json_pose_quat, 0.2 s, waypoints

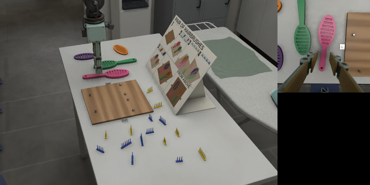R 822 26 942, 0 0 -100, -13 -99 0, 44. Base. Camera 572 -1286 1779, 27 75 -60, 95 -32 1
{"arm": {"position": [0.822, 0.026, 0.942], "rotation": [0.001, 0.998, -0.065, 0.003], "gripper": 0.044}, "base": [0.000, 0.000, 0.000]}

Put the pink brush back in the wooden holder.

{"arm": {"position": [0.822, 0.025, 0.937], "rotation": [-0.001, 0.998, -0.060, 0.000]}}
